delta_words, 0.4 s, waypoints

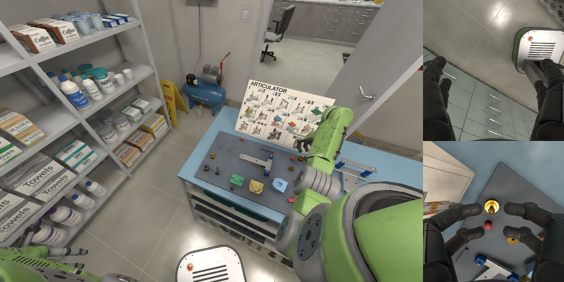R 472 645 443, -1 100 0, 18 0 -98, 25, tips 19 -21 131, 18 21 130, -18 21 131, -18 -21 130. L -485 614 11, 0 100 0, 98 0 17, 126, tips 18 74 147, 18 -74 147, -18 -74 147, -18 74 147. Base. Head -10 50. Camera 701, 0 77 64, 100 0 0

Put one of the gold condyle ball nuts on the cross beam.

R left 4 down 50 away 2 tipaway 0 open 1t500500500i500500500m500500500r500499500 L right 0 B500500500
